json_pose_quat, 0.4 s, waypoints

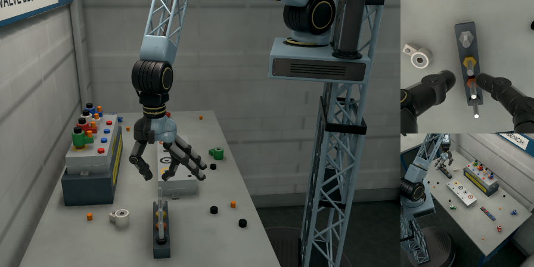R 443 564 165, -1 0 -100, -99 -15 1, 25, tips 0 -27 175, 30 125 157, 0 21 177, -30 125 157. Base. Camera 123 1445 684, 20 -90 -39, -97 -23 1
{"arm": {"position": [0.443, 0.564, 0.165], "rotation": [0.005, 0.759, -0.651, -0.002], "gripper": 0.025, "thumb": [0.000, -0.027, 0.175], "index": [0.030, 0.125, 0.157], "middle": [0.000, 0.021, 0.177], "ring": [-0.030, 0.125, 0.157]}, "base": [0.000, 0.000, 0.000]}

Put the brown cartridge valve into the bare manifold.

{"arm": {"position": [0.428, 0.637, 0.138], "rotation": [0.001, 0.812, -0.584, -0.002], "gripper": 0.027, "thumb": [0.000, -0.026, 0.176], "middle": [0.000, 0.024, 0.178]}}
